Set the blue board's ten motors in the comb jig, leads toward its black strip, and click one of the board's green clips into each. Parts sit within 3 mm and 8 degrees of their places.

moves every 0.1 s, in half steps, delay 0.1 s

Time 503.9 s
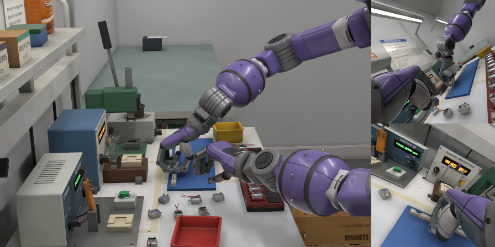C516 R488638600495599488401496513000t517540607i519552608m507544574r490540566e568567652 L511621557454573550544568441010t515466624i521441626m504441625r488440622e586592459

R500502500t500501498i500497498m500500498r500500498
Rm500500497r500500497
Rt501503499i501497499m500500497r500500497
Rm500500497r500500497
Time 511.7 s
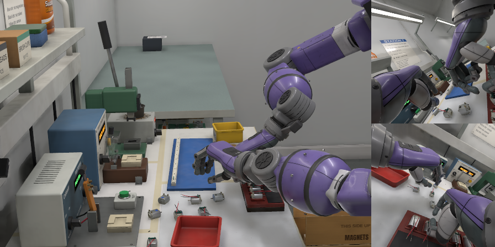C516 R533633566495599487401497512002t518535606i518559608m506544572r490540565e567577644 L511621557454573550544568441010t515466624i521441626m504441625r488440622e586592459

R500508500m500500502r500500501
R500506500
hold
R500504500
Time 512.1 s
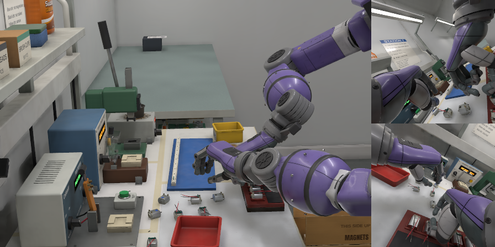C516 R533634566495599487401497512001t518535606i518559608m506543574r490540566e567577644 L511621557454573550544568441010t515466624i521441626m504441625r488440622e586592459

Rt499500501
hold
R500502500 L500500498
R500498500t500499501 L499500496
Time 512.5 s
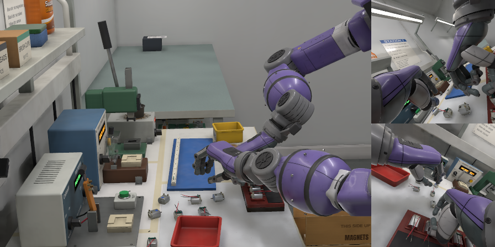C516 R533634566495599487401497512000t517536606i518559608m506543574r490540566e567577644 L511621557454573550544568441010t515466624i521441626m504441625r488440622e586592459

R500492500 L499500494
R500482500t500499501 L500500490
R491476506 L500500488
R476472514e492474514 L500500486
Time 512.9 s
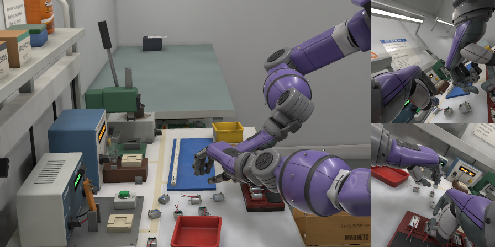C516 R533632566495599487401497512001t517535607i518559608m506543574r490540566e567577644 L511621556454573551544568441010t515466624i521441626m504441625r488440622e586591458

R446474530t500500499e494464523 L500500486
R411478550e499458531 L500500486
R389484562e503460528 L500500488
R380492568e501466520 L500500486
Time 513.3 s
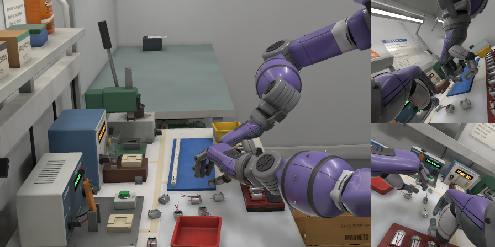C516 R520627573495599488401497512002t517535606i518559608m506543574r490540566e566568650 L511621553454573550544568441010t515466624i521441626m504441625r488440622e587590456

R382504565500502500500e497476509 L500500486
R382516567e491486497 L500500486
R400528556e490498488 L500500488
R428540541e491510483 L502500486
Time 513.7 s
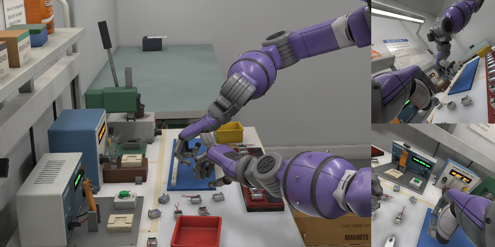C516 R495628587496599488401498513002t517535606i518559608m506543574r490540566e565565650 L511621550454573550544568441010t515466624i521441626m504441625r488440622e588589454

R459542523e495516485 L500500488
R485536509e498518488 L501502492
R496524501e501512494 L499500496
hold
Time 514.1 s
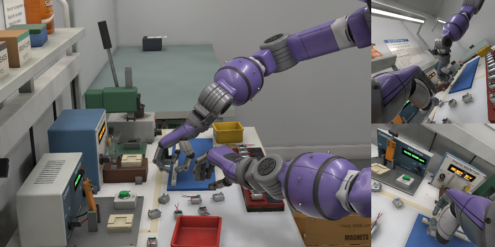C516 R488635591496599488401497513002t517535606i518559608m506543574r490540566e564567647 L511621548454573550544568441010t515466624i521441626m504441625r488440622e589588453

hold
hold
R502506500
R500510500500502502500
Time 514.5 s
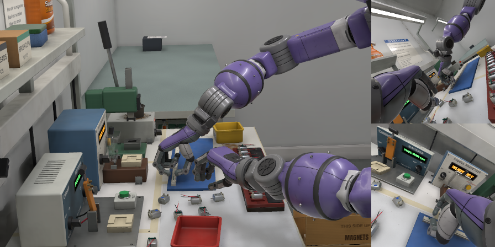C516 R488637591495599488401497513002t517535606i518559608m506543574r490540566e564568647 L511621548454573550544568441010t515466624i521441626m504441625r488440622e589588453

R500512500
R500508500
hold
hold
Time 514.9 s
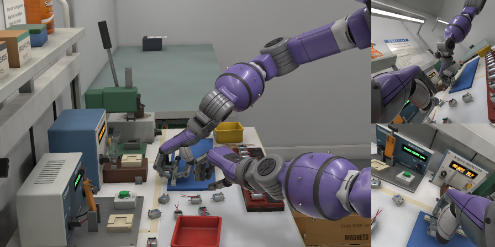C516 R488638591495599488401496514002t517535606i518559608m506543574r490540566e564569647 L511621548454573550544568441010t515466624i521441626m504441625r488440622e589588453

hold
Rt500504500i500495500
hold
Ri501495500
Ri501495500
Rt500501501
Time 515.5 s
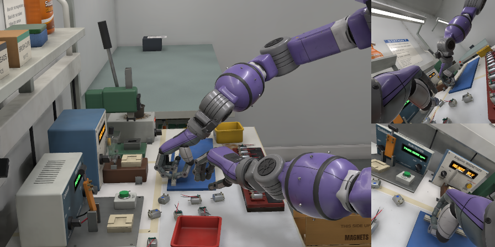C516 R488638591495599488401496514000t517539606i519554608m506543574r490540566e564569647 L511621548454573550544568441010t515466624i521441626m504441625r488440622e589588453

Rt500503500
Rt500500499i500499499
Rt500501498i500497498m500500498r500500498
Rm500500497r500500497
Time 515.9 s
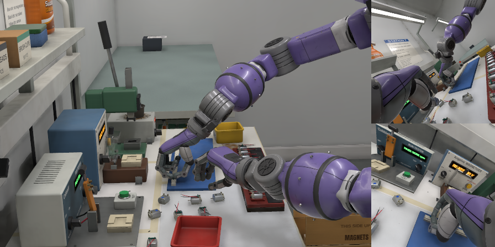C516 R488638591494599488401496514000t517539606i519552608m506543574r490540566e564569647 L511621548454573550544568441010t515466624i521441626m504441625r488440622e589588453

Rt501502499m500500497r500500497
Rm500500497r500500497
Rm500500497r500501498
Rr500501498
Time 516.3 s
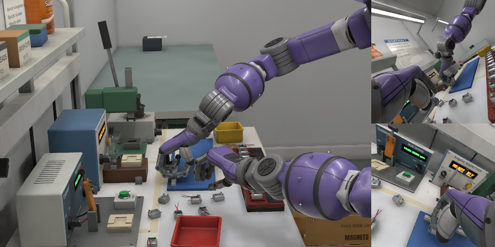C516 R488638591495599488401496514000t517539606i519551608m506544570r490540562e564569647 L511621548454573550544568441010t515466624i521441626m504441625r488440622e589588453

hold
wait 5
R500498500
R500494500
R500488500
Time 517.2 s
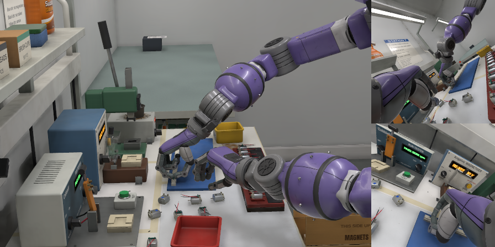C516 R488638591495599488401496514000t517539606i519551608m506544569r490541561e564569647 L511621548454573550544568441010t515466624i521441626m504441625r488440622e589588453

R502480500
R511462492
R525448481
R549450465e502480514
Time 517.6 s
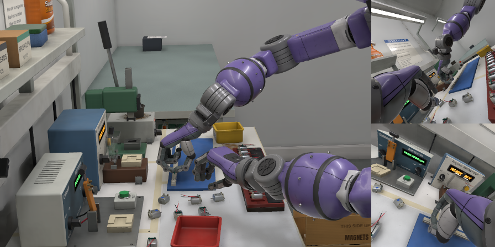C516 R490631589494599488401496514000t518539606i519551608m506544569r490541561e565567649 L511621548454573550544568441010t515466624i521441626m504441625r488440622e589588453

R570464449500498498500e501490508
R581482441e502506500
R583494441e499514492
R583500441e495518485
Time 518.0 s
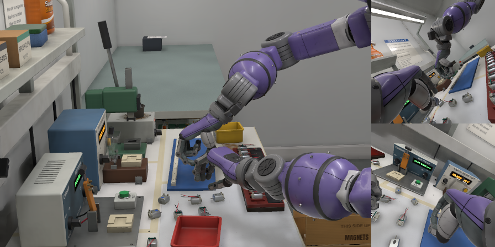C516 R504626580495599487401496513000t518539606i519551608m506544569r490541561e565566650 L511621548454573550544568441010t515466624i521441626m504441625r488440622e589588453

R583502439e492520477
R581502439500498500500t500503499m500500499e491522471
R583502439e490526465
R583508441t500502499e491532459
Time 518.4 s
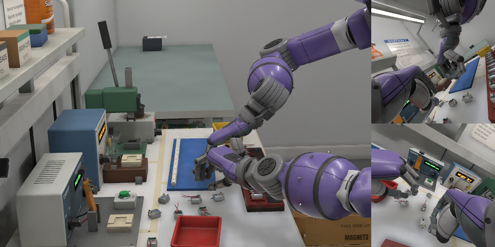C516 R521626567495599487401496512000t518539606i519551608m506544568r490541561e564570645 L511621548454573550544568441010t515466624i521441626m504441625r488440622e589588453

R575514444e490536455
R559522457e495534460
R540526471e499528472
R518524487
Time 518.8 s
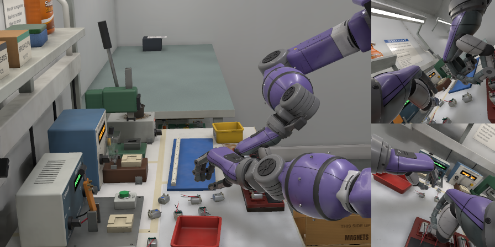C516 R536630557495599487401496512000t517539606i519551608m506544568r490541561e562578636 L511621548454573550544568441010t515466624i521441626m504441625r488440622e589588453

R507522495
R500514500
R498508500
hold
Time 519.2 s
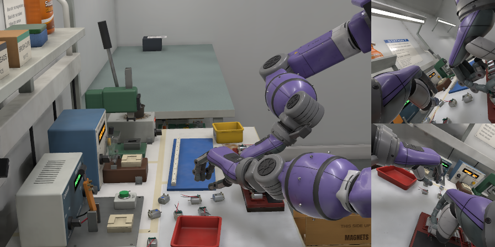C516 R536633556495599487401496512000t517539606i519551608m506544568r490541561e563580635 L511621548454573550544568441010t515466624i521441626m504441625r488440622e589588453

hold
hold
hold
hold
R500502502500506500500
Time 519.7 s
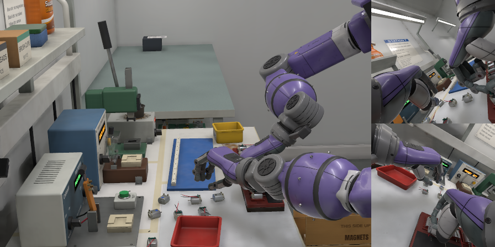C516 R536633556495599487401496512000t517539606i519551608m506544568r490541561e563580635 L511621548454573550544568441010t515466624i521441626m504441625r488440622e589588453

R500504502500510500500
R500502500500508500500
hold
hold
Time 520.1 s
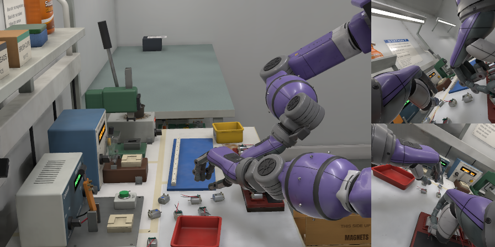C516 R536633557494599488402497517000t517539606i519551608m506544568r490541561e563581634 L511621548454573550544568441010t515466624i521441626m504441625r488440622e589588453

hold
hold
R500502500
hold
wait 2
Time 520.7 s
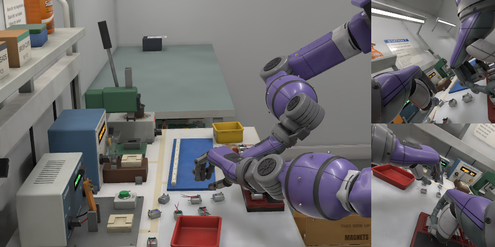C516 R536633556494599488401496517000t517539606i519551608m506544568r490541561e563581634 L511621548454573550544568441010t515466624i521441626m504441625r488440622e589588453

hold
hold
R500502502
hold
hold
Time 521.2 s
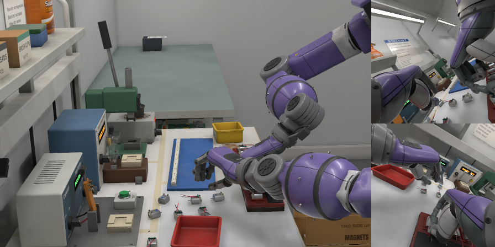C516 R536633557494599488401496517000t517539606i519551608m506544568r490541561e563581634 L511621548454573550544568441010t515466624i521441626m504441625r488440622e589588453

hold
hold
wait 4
R500500500
R500500500500498500500
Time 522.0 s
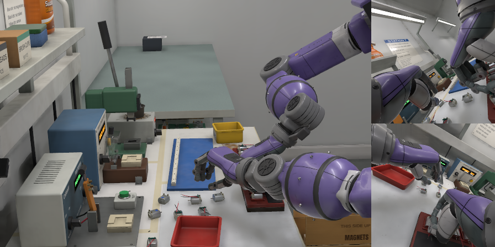C516 R536633557494599488401496517000t517539606i519551608m506544568r490541561e563581634 L511621548454573550544568441010t515466624i521441626m504441625r488440622e589588453

R498500500500496500500
hold
hold
R500502500
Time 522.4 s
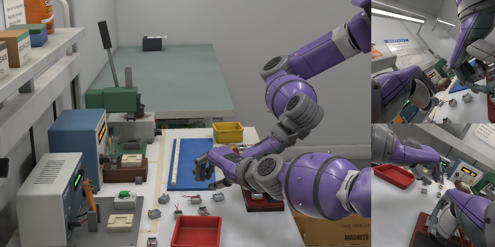C516 R536633557495599488401497515000t517539606i519551608m506544568r490541561e563581635 L511621548454573550544568441010t515466624i521441626m504441625r488440622e589588453

hold
hold
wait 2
R500502500
hold
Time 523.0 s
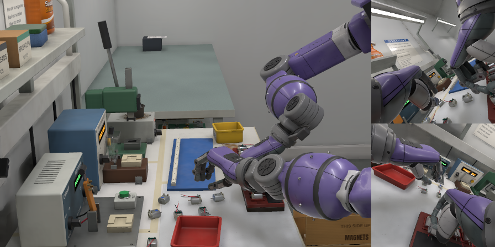C516 R536634557495599488401497515000t517539606i519551608m506544568r490541561e564581635 L511621548454573550544568441010t515466624i521441626m504441625r488440622e589588453

hold
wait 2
R500502498
hold
hold
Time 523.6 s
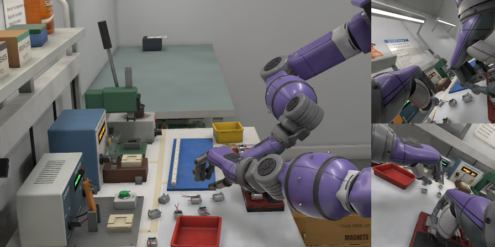C516 R536634557495599487401496515000t517539606i519551608m506544568r490541561e564581635 L511621548454573550544568441010t515466624i521441626m504441625r488440622e589588453

hold
Rt500501500i500499500
Rt500500501i500499500
Rt500499500i500501500
Rt500498500i500502500
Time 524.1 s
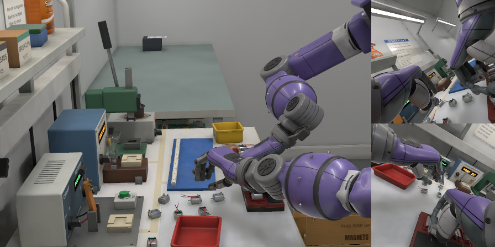C516 R536634557495599487401496515000t517539606i519551608m506544568r490541561e564581634 L511621548454573550544568441010t515466624i521441626m504441625r488440622e589588453

Rt500497500i500503500
Rt500496501i499504501
Rt500494502i499505501
hold
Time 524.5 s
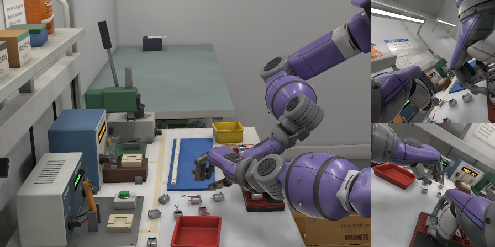C516 R536634557495599487401497515000t517536606i519555608m506544568r490541561e564581634 L511621548454573550544568441010t515466624i521441626m504441625r488440622e589588453

Rt500495500i499503500
Rt500496500
R502498500i500499500
R502494500t500498501
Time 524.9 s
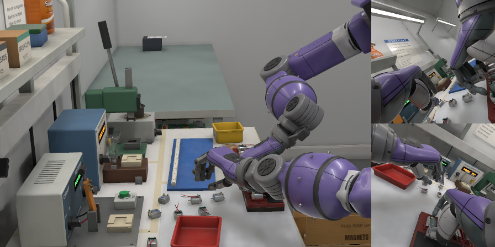C516 R536634557495599488401497515004t518532605i518557608m506543568r490541561e564581634 L511621548454573550544568441010t515466624i521441626m504441625r488440622e589588453

R498490500t500500501i500501500m500500501r500500501
R494492499500496500500t500503501m500500502r500499503
R490496500500494500500t500504500m500501504r500499504
R484498501500494500500r500500504
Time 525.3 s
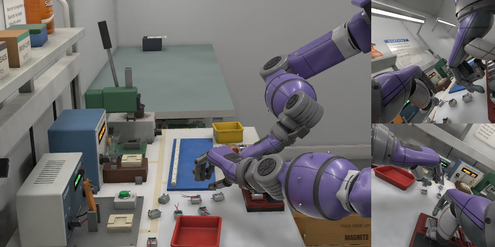C516 R535633556495599487401497513003t518534606i518558608m506544570r490540563e563580635 L511621548454573550544568441010t515466624i521441626m504441625r488440622e589588453

R484502501500496500500m500500502
R490506502t500501500m500500502r500500501
R498510500m500500502
R502510500m500500502
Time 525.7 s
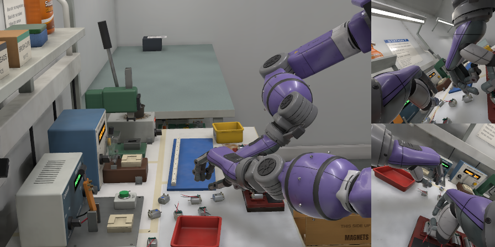C516 R533634557495599488401497511001t518535606i518559608m506544573r490540566e563580636 L511621548454573550544568441010t515466624i521441626m504441625r488440622e589588453

hold
R500504500m500500501
Rt500499501
hold
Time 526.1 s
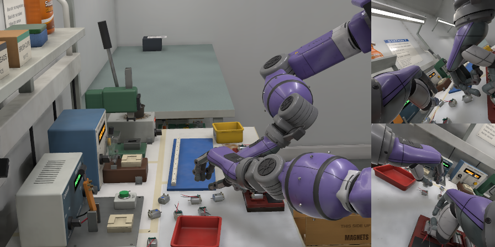C516 R533634557495599487401497511000t517536605i518559608m506544574r490540566e563580636 L511621548454573550544568441010t515466624i521441626m504441625r488440622e589588453

hold
Rt500499502e510514500
Rt500498502e531542501
Re550564497
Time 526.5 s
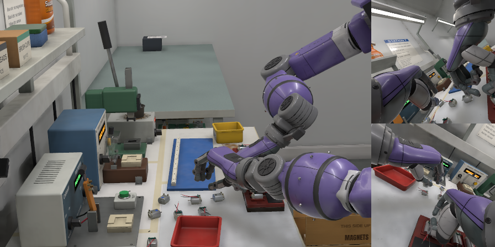C516 R533634556495599487401497511000t517536606i518559608m506544574r490540566e566583636 L511621548454573550544568441010t515466624i521441626m504441625r488440622e589588453

R502504500e559572492
Re562572485
Re566570480
Re570568473
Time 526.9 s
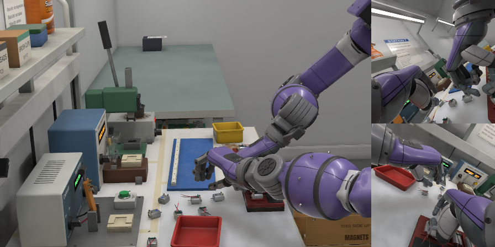C516 R533634556496599487401497511000t517536606i518559608m506544574r490540566e578597633 L511621548454573550544568441010t515466624i521441626m504441625r488440622e589588453

R500504500500500502500e571564465
Re572560459
Rt501498502e573556453
Re574550444
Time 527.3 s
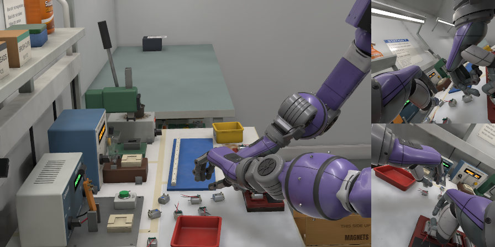C516 R533634556495599487401497511001t517536606i518559608m506544574r490540566e588607628 L511621548454573550544568441010t515466624i521441626m504441625r488440622e589588453

Re576544436
Re577538430
Re574530424
Re573522418
